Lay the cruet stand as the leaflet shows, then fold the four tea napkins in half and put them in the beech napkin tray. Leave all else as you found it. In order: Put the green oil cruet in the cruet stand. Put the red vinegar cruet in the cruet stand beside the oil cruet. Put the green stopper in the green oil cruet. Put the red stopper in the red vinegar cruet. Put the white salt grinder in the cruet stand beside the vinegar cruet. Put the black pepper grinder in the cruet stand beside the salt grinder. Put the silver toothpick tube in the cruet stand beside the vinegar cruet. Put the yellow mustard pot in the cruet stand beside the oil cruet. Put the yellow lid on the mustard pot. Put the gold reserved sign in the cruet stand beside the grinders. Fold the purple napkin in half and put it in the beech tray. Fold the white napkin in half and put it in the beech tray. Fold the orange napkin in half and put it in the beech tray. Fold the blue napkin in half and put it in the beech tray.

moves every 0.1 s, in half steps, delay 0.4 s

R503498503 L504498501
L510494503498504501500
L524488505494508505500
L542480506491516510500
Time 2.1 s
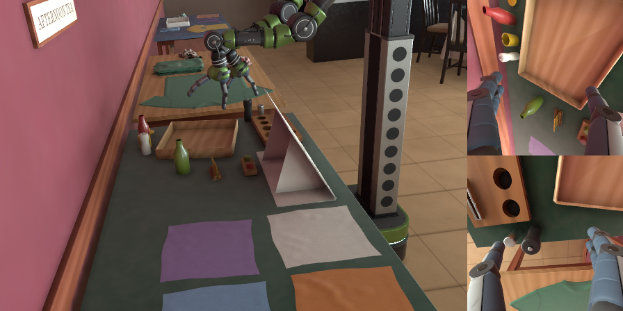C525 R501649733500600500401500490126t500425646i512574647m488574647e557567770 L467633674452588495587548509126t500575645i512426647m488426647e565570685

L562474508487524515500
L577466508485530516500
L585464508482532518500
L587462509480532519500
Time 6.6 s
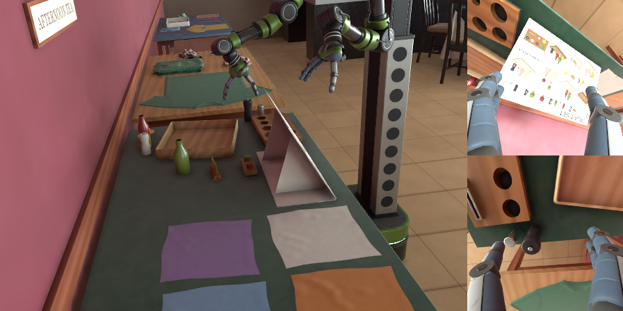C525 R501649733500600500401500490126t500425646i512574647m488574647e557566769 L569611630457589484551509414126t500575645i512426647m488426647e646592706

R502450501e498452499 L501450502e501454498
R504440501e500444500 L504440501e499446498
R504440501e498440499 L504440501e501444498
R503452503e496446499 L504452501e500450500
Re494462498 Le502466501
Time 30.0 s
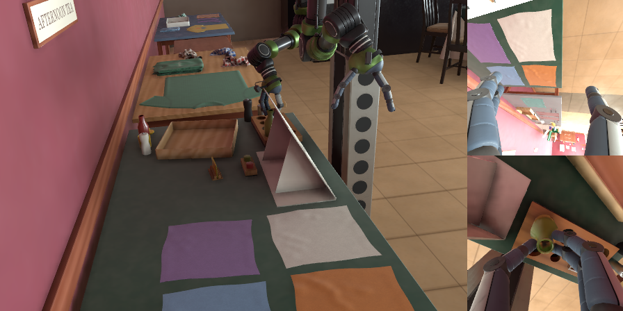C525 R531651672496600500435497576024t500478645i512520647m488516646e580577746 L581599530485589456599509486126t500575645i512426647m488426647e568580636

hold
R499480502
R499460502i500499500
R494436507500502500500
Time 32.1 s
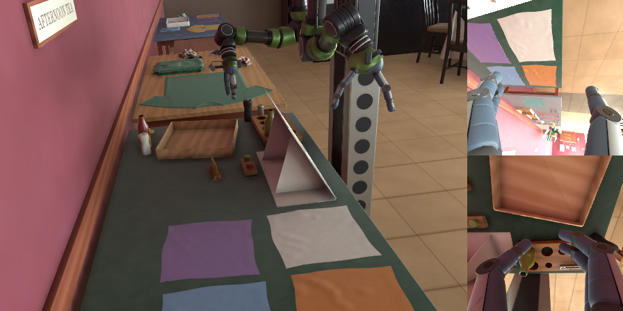C525 R490632685500600500484500599043t500469645i512529646m488529646e570582726 L581599530485589456599509486126t500575645i512426647m488426647e568580636

R385498522501532502500
R385498522503532503500
R385498522503532503500
R385500522501532502500
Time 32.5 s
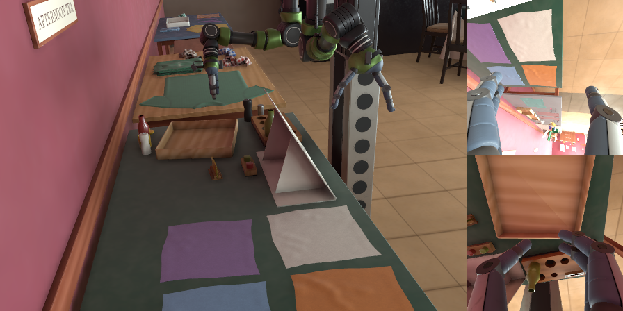C525 R471631689501600501501499600043t500469645i512529646m488529646e556583722 L580599530485589456599509486126t500575645i512426647m488426647e568580636

R385500522501532502500
R385498522502532501500
R385498522502532501500
R385498522502532501500
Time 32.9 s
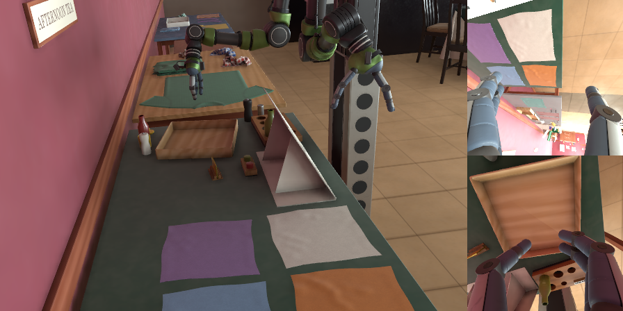C525 R453632692500600502519498598043t500469645i512529646m488529646e541581720 L580599530485589456599509486126t500575645i512426647m488426647e568580636

R386498520501532502500
R386498520501530502500
R385498522501532502500
R385498522501532502500
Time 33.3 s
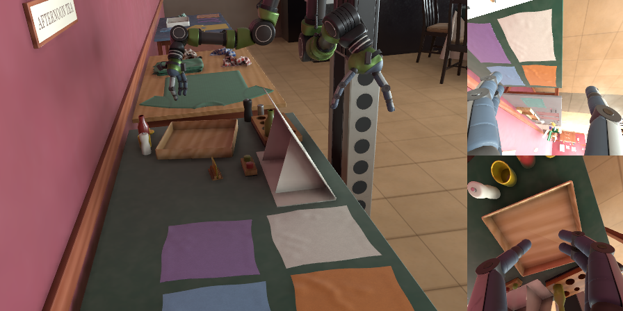C525 R432632696501600503538497592043t500469645i512529646m488529646e522576719 L580599530485589456599509486126t500575645i512426647m488426647e568580636

R385496522503532503500
R389496522503530503500
R403496517501526502500
R425498515501520502500
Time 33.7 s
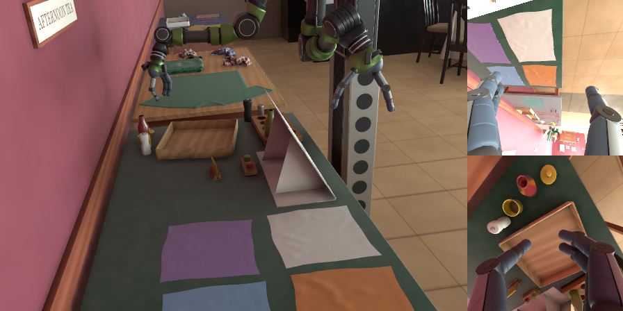C525 R413632699502600503554496584043t500469645i512529646m488529646e505567719 L580599530485589456599509486126t500575645i512426647m488426647e568580636

R455498510501514502500
hold
hold
R502496501
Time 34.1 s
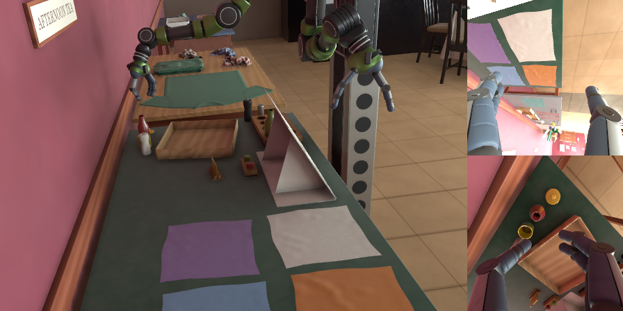C525 R395632702502600504567496574043t500469645i512529646m488529646e488552718 L580599530485589456599509486126t500575645i512426647m488426647e567580636

hold
hold
R502502501 L502502501
R502514501e496510501 L502514501e502516501
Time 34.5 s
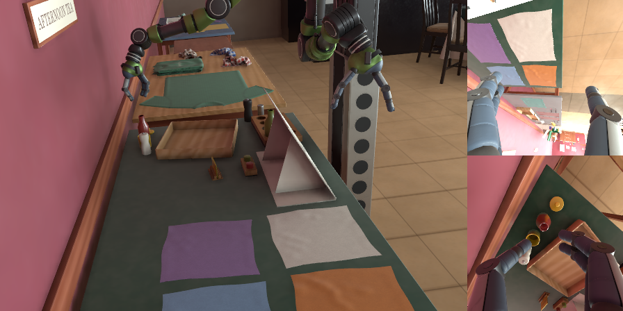C525 R391632703502600505570496571043t500469645i512529646m488529646e485548718 L580599530486589456599509486126t500575645i512426647m488426647e567580636

R504530499e496528501 L502532501e502532501
R504550499e494540500 L502552501e501546502
R504560499e490540499 L502562501e503552505
R502560501e490540499 L502562501e503554505
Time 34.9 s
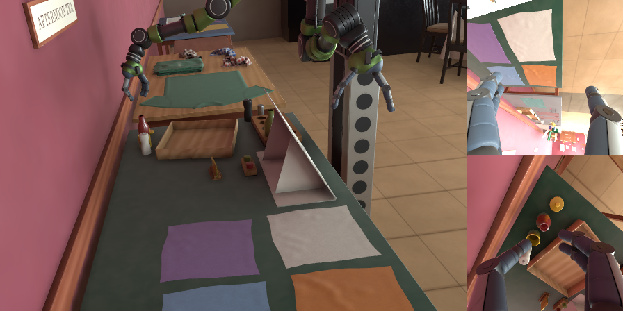C525 R391632703501600505570496571043t500469645i512529646m488529646e485548718 L580599530486589456599509486126t500575645i512426647m488426647e568580636

R502558501e492544500 L502560501e501554502
R502552501e496548501 L502556501e502556501
R504552501e496550501 L504554501e502556501
R504550501e498552501 L504552501e502556499
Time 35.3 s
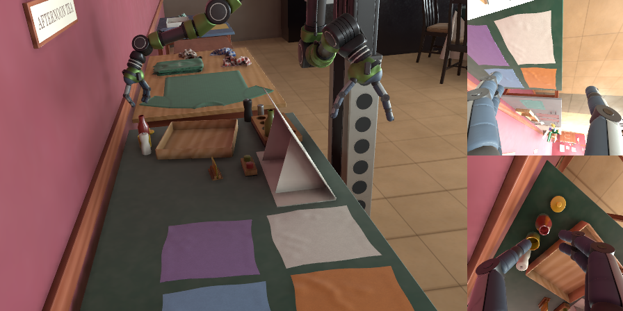C525 R391640703501600505570496571043t500469645i512529646m488529646e484553718 L580607530486589456599509486126t500575645i512426647m488426647e568586637

R504552501e498552501 L504552501e502556499
R502546501e502558501 L502548501e503556497
R502534501e504556501 L502536499e502552492
hold
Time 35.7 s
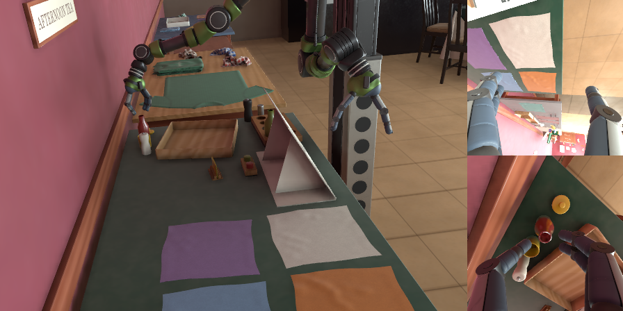C525 R391649703501600505570496571043t500469645i512529646m488529646e484561718 L580616530486589456599509486126t500575645i512426647m488426647e567594637

hold
hold
hold
R506500500t500503500i500497500m500497500
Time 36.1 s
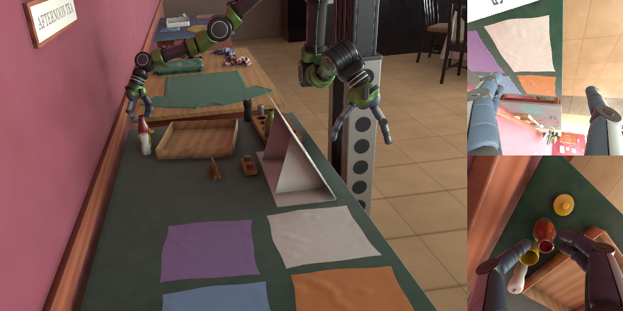C525 R391657703501600505570496571043t500469645i512529646m488529646e484571718 L580623530486589456599509486126t500575645i512426647m488426647e567603637

R507498498i500498500m500498500
R507498498t500507498i500495499m500495499
Rt500505500i500496500m500495500
hold
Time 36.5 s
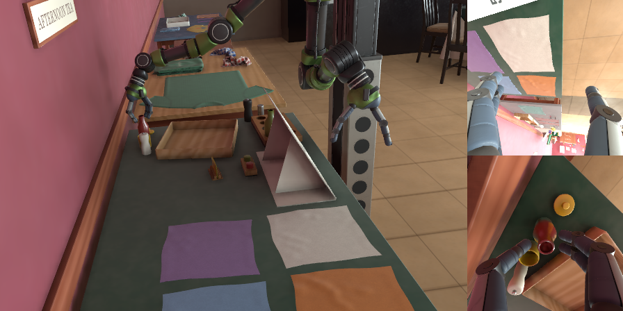C525 R391657703501600505570496571042t500470645i512529646m488529646e485573718 L581624529486589456599509486126t500575645i512426647m488426647e567605636

R504498501t500503501i500497501m500496501
Rt500504501i500496501m500496501
Rt500504500i500496500m500495500
Rt500505500i500495500m500494500
